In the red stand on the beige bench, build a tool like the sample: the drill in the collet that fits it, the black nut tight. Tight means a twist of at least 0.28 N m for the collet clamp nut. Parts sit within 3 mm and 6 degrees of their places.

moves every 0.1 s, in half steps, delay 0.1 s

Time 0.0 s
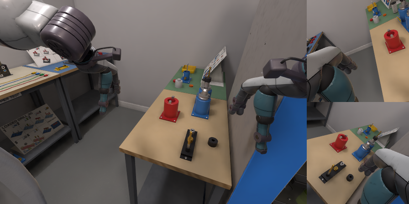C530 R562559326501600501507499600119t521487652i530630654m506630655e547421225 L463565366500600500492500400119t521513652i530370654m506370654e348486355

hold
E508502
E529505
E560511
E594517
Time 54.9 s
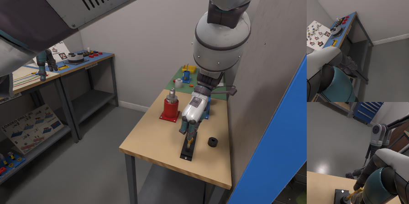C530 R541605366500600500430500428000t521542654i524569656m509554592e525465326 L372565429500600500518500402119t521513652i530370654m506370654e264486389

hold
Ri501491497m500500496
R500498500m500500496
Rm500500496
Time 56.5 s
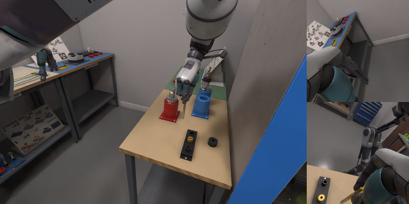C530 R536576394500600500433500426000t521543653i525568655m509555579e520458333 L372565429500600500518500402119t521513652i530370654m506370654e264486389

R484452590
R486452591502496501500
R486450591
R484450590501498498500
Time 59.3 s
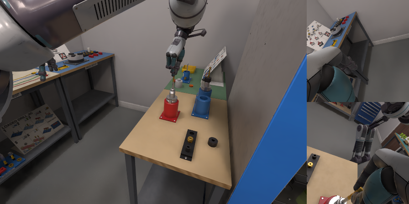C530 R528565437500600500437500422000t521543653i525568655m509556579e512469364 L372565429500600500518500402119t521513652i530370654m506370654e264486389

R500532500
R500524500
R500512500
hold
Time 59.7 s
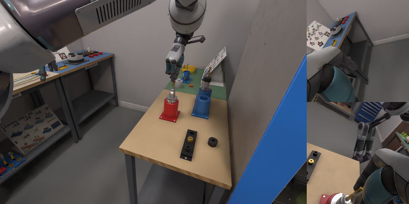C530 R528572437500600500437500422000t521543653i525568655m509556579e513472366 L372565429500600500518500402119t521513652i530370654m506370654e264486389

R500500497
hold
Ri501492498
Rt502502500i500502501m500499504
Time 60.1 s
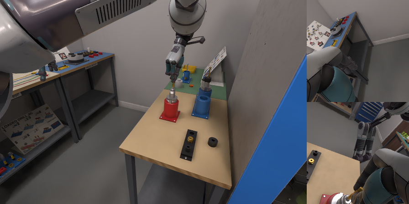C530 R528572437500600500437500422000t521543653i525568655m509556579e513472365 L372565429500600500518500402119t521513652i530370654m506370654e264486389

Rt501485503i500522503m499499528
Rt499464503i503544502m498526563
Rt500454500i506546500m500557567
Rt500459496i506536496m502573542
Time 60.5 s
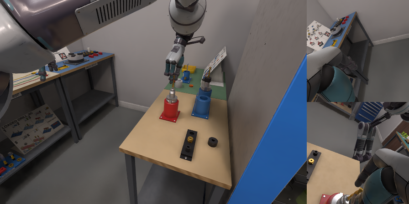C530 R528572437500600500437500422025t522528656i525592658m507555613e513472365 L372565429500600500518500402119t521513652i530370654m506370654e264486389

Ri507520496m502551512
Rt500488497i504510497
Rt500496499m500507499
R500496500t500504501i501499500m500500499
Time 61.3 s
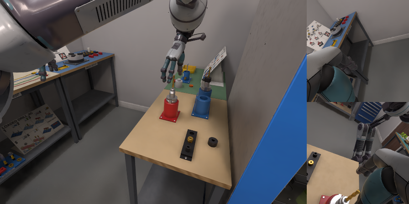C530 R529567437500600500437500422108t522494653i533620657m509624654e513470364 L372565429500600499518499402119t521513652i530370654m506370654e264486389

R550532438500474500500i501495499m500489500
R557552433500470500500t499502498i501493500m500489500
R557562428497468500500t500506500i500490500m500490500e522512466
R556562427498468499500t500509500i500490500m500490500e519508467
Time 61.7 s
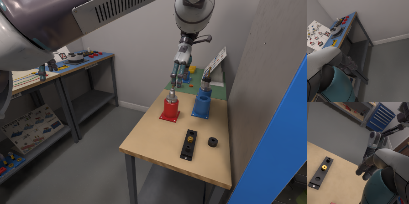C530 R538571425500600501452501412088t522502653i534612655m509610654e518471356 L372565429500600500518500402119t521513652i530370654m506370654e264486389

R555560428498468499500t500510500i500490500m500495500
R553558427498468499500t500510500i500495500m500495500
R556560427500468500500t500504500i500496500
R559560427501470498500t500503500
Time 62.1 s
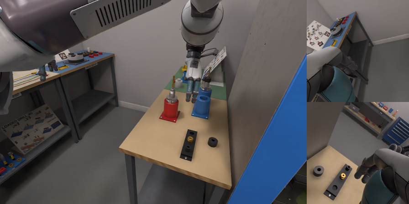C530 R550584409499600500474500403067t521514653i534600655m509601654e522473348 L372565429500600499518499402119t521513652i530370654m506370654e264486389

R559560427500470497500t500503500i500497500m500498500
R556560427500468497500t500512499i499493499m500494499
R555560428498468499500t500501500i500499500m501500500
R555558428500470497500i500502500m500502500
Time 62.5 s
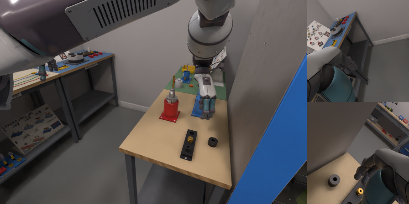C530 R562598394499600501497500400056t522520653i534596654m509596654e525474342 L372565429500600500518500402119t521513652i530370654m506370654e264486389

R548552436500472497500
R540540450501478498500
R522522472500488500500
hold
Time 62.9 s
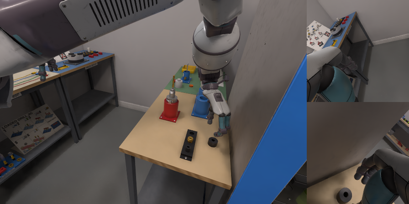C530 R572609381499600501517501402060t521518653i534598654m509598654e526475339 L372565429500600500518500402119t521513652i530370654m506370654e264486389

hold
R500498500500500497500
R500500500
hold
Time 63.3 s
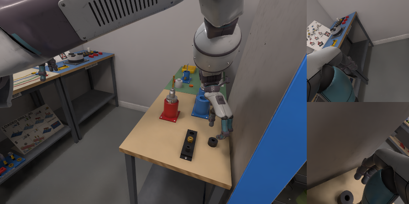C530 R573609380500600500519500402060t521518653i534598654m509598654e526475339 L372565429500600499518500402119t521513652i530370654m506370654e264486389

R500506500t500502500i500498500m500499500
R503528500t500504500i500499500
R503552500t501513499i500494500m500494499
R503564500t500501500i500498500m500498500
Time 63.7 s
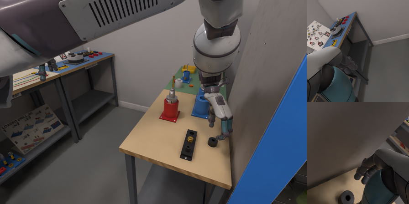C530 R574612380500600500519500402058t521519653i534597654m509598654e527476339 L372565429500600500518500402119t521513652i530370654m506370654e264486389

R502560501t500507500i500495500m500496500
R500546500t499495500i500501500m500501500
R498532499m500501500
R500516500
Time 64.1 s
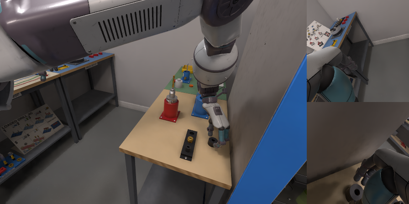C530 R574624380500600500519500402047t522526653i534593654m509594654e530487340 L372565429500600500518500402119t521513652i530370654m506370654e264486389

hold
R500500500
hold
Rt500502500i500499500m500499500
Rt500505500i500495500m500496500
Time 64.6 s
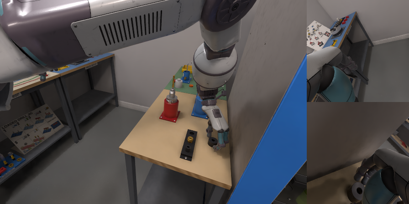C530 R574626380500600500519500402054t521521653i534595654m509595654e531488340 L372565429500600500518500402119t521513652i530370654m506370654e264486389

hold
Rt500504500i500496500m500496500
Rt500503500i500496500m500496500
Rt500503500i500496500m500496500
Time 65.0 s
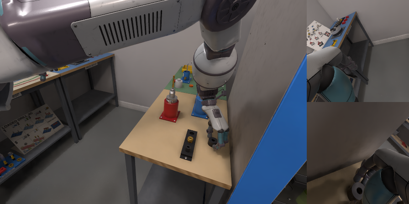C530 R574626380500600500519500402044t521526653i534590654m509591654e531488340 L372565429500600500518500402119t521513652i530370654m506370654e264486389

Rt500503500i500496500m500496500
Rt500503500i500496500m500496500
Rt500503500i500496500m500496500
Rt500499500i500496500m500501500
Rt500505499i500498499m500498499
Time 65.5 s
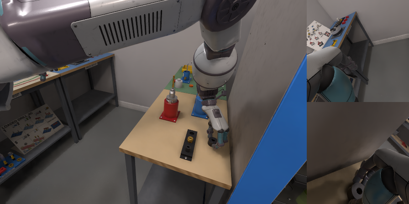C530 R574626380500600500519500402036t521529653i534584655m509586654e531488340 L372565429500600500518500402119t521513652i530370654m506370654e264486389

Rt502520496i499492498m500492498
Rt503527493i498489497m500488496
hold
R500494500t502525493i498487497m499487496
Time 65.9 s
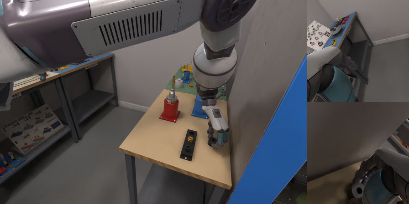C530 R574626380500600500519500402032t522532653i534583654m509585654e531488340 L372565429500600500518500402119t521513652i530370654m506370654e264486389

R499470502
R495444506500498500500t502524493
R481428523500486500500t502526492i499486496
R466426539500472500500t503530491i498484496m500485495
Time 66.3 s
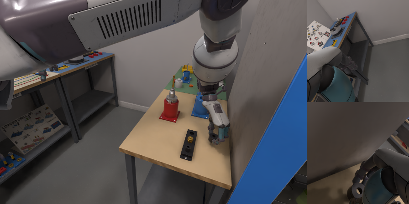C530 R573618381500600500521500402032t522532653i533583655m508584654e529483340 L372565429500600500518500402119t521513652i530370654m506370654e264486389

R458428553500464500500t503533489i498482495m500484494
R455432559499462502500t503535488i497482494m500483493
R455434559499462502500
R455436559500462500500
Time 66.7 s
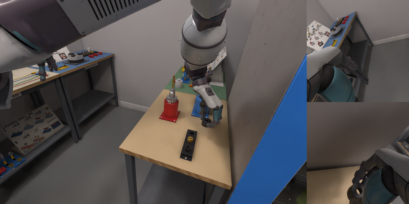C530 R564603392500600500546500411031t521532653i534582655m508584654e524470341 L372565429500600499518499402119t521513652i530370654m506370654e264486389

R455434559500462500500
R454432558500462500500
R454432558500462500500
R454434558502462501500
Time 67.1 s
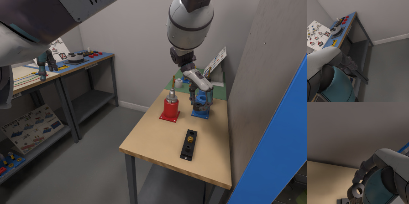C530 R554589405500600500569500427031t521532653i534582654m508584654e518459342 L372565429500600499518499402119t521513652i530370654m506370654e264486389

R455436559500462503500
R455434559500462500500
R455434559500462500500
R454432561502462501500
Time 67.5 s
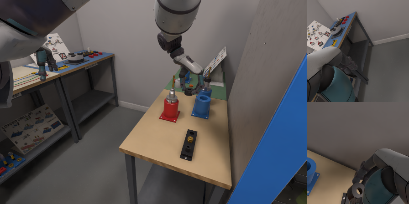C530 R545575417501600500587499450031t521532653i534582654m508584654e512451342 L372565429500600499518499402119t521513652i530370654m506370654e264486389

R451432561502464501500
R452432564502466501500
R455444559502464501500
R462462551500462500500
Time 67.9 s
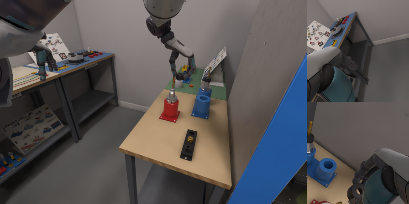C530 R534561430500600500597500475031t521532653i534582654m508584654e508445341 L372565429500600499518500402119t521513652i530370654m506370654e264486389

R473486534500462500500
R483506522502466501500
R494510508502480501500
hold
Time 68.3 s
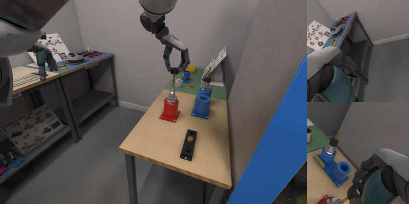C530 R529558437500600500600500500031t521532653i534582654m508584654e507443339 L372565429500600499518499402119t521513652i530370654m506370654e264486389

R500500500
R497500500502500501500
R500502500
R502514501
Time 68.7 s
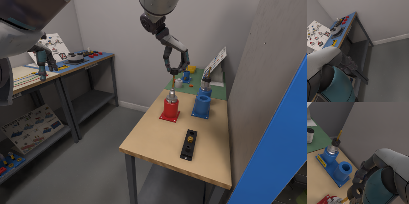C530 R529559437500600500600500502031t521532653i534582654m508584654e508444339 L372565429500600500518500402119t521513652i530370654m506370654e264486389

R502530501
R502542501
R500546500
R500554500
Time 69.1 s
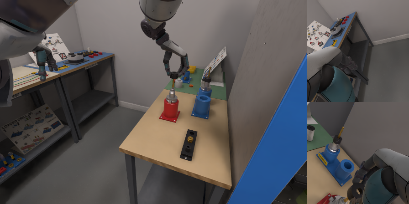C530 R529565438500600500600500502031t521532653i534582654m508584654e509446341 L372565429500600500518500402119t521513652i530370654m506370654e264486389

R498560499
R500556500
R501548498t505536488
R501534498
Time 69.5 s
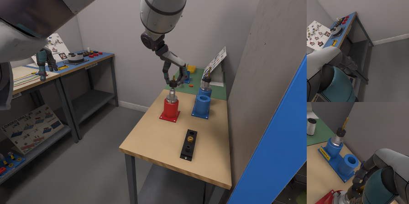C530 R529578438500600500600500502031t521532653i534582654m508584654e512452346 L372565429500600500518500402119t521513652i530370654m506370654e264486389

R498526499
R498522499
R500520500
R500512500
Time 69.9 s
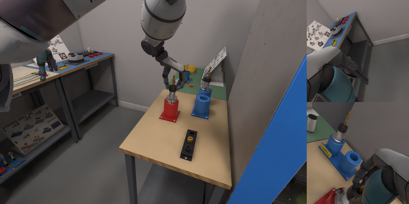C530 R529583438500600500600500502031t522531653i534582654m508583653e513456348 L372565429500600500518500402119t521513652i530370654m506370654e264486389

hold
hold
hold
R503508500499546502500t502519495i499491498m500492498e489512540
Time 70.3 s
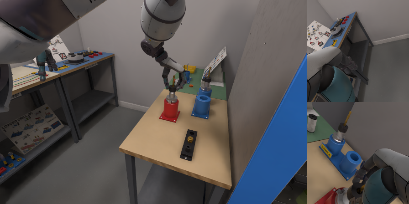C530 R529584438500600501600500502031t522531653i534582654m508583653e513457349 L372565429500600500518500402119t521513652i530370654m506370654e264486389

R503508500499592502500t500501500i500500501m500499500
R503508500497612500500i500499500
R500508500497614500500t500502500m500499500
R500506500497614500500
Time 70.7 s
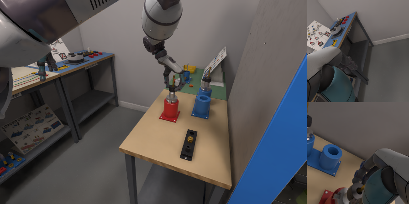C530 R529584437500600501581501442034t521529653i534583655m508584654e511461359 L372565429500600500518500402119t521513652i530370654m506370654e264486389

R500502497497614500500t501507499i499497499m501499500
R498500499497614500500t502514497i499494499m500496499
R500500500499612502500t502521495i498491498m500493498
R500500500499612502500t502522495i498490498m500492498
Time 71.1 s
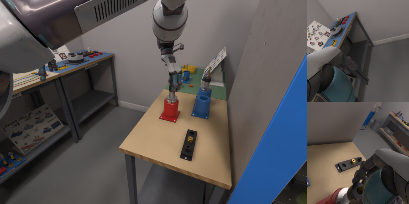C530 R529584437501600501511500401033t521530653i534583655m509584654e509471370 L372565429500600500518500402119t521513652i530370654m506370654e264486389

R498500499499614502500t502520495i498489497
R498500499502614501500
R498500499502612501500t502517496i499491498m500493498
R500498500502610501500t502516497m500494498
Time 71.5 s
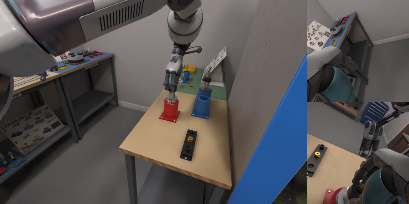C530 R529584437501600500434501424032t521530653i534582655m509584654e514479369 L372565429500600500518500402119t521513652i530370654m506370654e264486389

R498500499500608503500t502515497i499492498m500495498e527484440
R498500499502608501500t501514497i498493498e503446454
R500498500502610501500t501512498i498494499m499496499e498434448
R498498499503610500500i499495499m499497499
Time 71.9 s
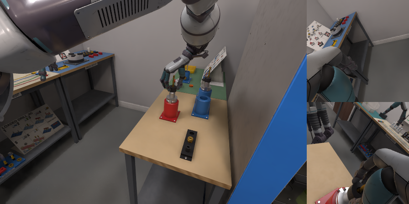C530 R529585437501600499400501494033t521530653i534582655m509584654e519475358 L372565429500600500518500402119t521513652i530370654m506370654e264486389

R498498499503612500500
R500498500503614500500t502512498
R500498500503614500500t502511498
R500498500503614500500t502510498
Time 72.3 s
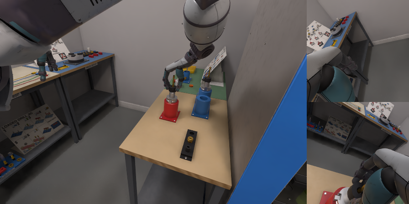C530 R529584437500600499428501569033t521530654i534582655m508584654e518461345 L372565429500600499518500402119t521513652i530370654m506370654e264486389

R500500500503614500500i499495499
R500500500501612498500m501497499
R501500498500612497500
R501500498500614497500t502511498m500497499
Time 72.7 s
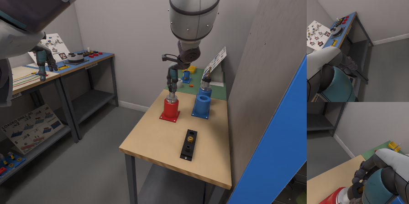C530 R529584437499600499502501600033t521530654i535582655m509584654e511448339 L372565429500600499518500402119t521513652i530370654m506370654e264486389

R501500498500614497500
R501500498500610497500
R501500498498606496500i498494498m500496499e465494557
R501500498498606496500
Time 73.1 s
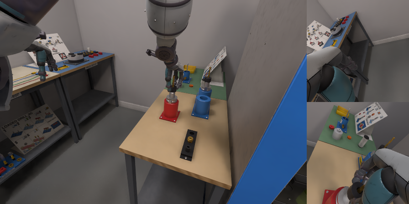C530 R529584437499600501575501566033t522530654i535583655m508584654e502441347 L372565429500600499519500402119t521513652i530370654m506370654e264486389

R501500498497608498500
R501500498497612498500t500513498i499493499e464518584
R501500498497612498500t500514497m500496499
R500500500496612499500t500515497e505554561
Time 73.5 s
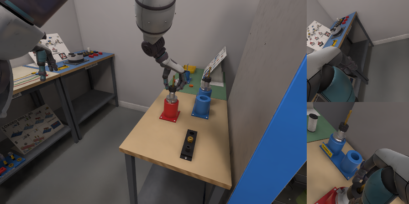C530 R529584437500600501600501492033t522530654i534583655m509584654e496444361 L372565429500600500518500402119t521513652i530370654m506370654e264486389

R501500498497612500500t501513497
R502500497497612500500t501509498i499495498m500497499
R501500498497612500500t501508498m500499499
R500500500497614500500t501507499i499497499
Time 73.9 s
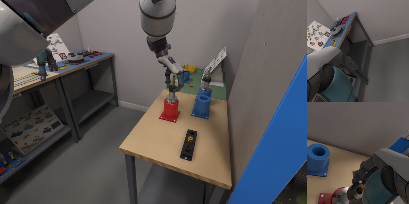C530 R529585437500600501561501421033t521529654i534582655m509583654e497455372 L372565429500600500518500402119t521513652i530370654m506370654e264486389

R501500498499612502500t501509498
R501500498499584502500t501514497i498494499m500496499
R501498498499540502500t502520496i498490498m500492498
Rt503521495i498489497
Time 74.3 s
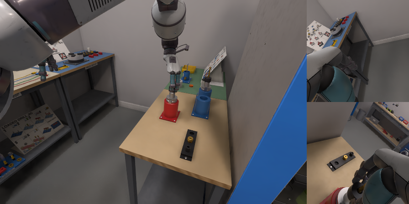C530 R529585437501600500497500400033t521530653i534583655m508584654e500466378 L372565429500600500518500402119t521513652i530370654m506370654e264486389

hold
Rt502517496i499492498m500495498
R501498498502496501500t501508498i499496499m500498499
R501498498502492501500t499500500i499500500m500501500
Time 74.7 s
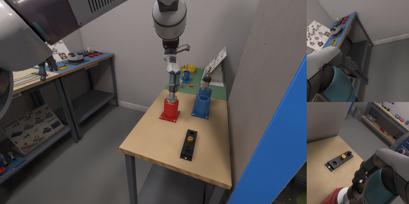C530 R529585437500600500496500400032t521530653i534582655m509583654e501467378 L372565429500600499518500402119t521513652i530370654m506370654e264486389

R500498497500488500500t499499500i500501500
R500498500500484500500m500501500
R499500502500458500500t499500500i500501500m500501500
R500500500500422500500t500499500i500502500m500502500e483460489
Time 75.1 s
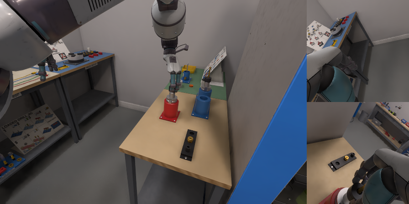C530 R529584437500600500507500400036t521527654i534584655m508585654e500466377 L372565429500600500518500402119t521513652i530370654m506370654e264486389

R498498499500398500500t500496500i500506500m500506500
R497496500501390498500t500494499i500508499m500507500
R498498499501390498500t500497500i500506500m500505501e495444452
R500498500501390498500
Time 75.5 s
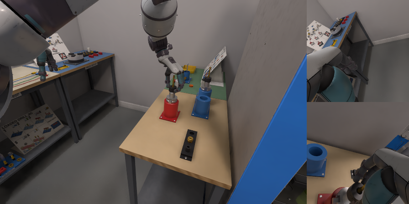C530 R529584437500600500572500431048t521523653i534590654m508591654e498457372 L372565429500600499518499402119t521513652i530370654m506370654e264486389

R500500500502390501500t501502500e508452435
R498500499502390501500
R498498499503390500500e522466421
R498500499503390500500
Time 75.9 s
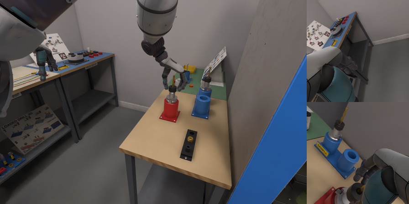C530 R529584437500600499600500505048t521524653i534592655m508592655e500447360 L372565429500600499518499402119t521513652i530370654m506370654e264486389

R498500499503390502500e532488415
R498502499503390502500
R498500499503390502500
R498500499503390502500
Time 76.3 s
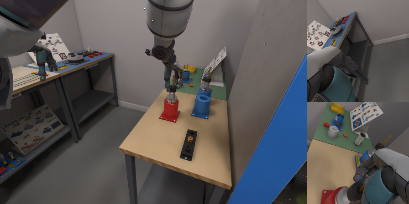C530 R529584437500600499565500576048t522524653i534592655m508592655e506444344 L372565429500600499518499402119t521513652i530370654m506370654e264486389

R501500498502390501500
R501500498502390501500e510516510
R502500501500390503500
R501502498499390504500m501500500
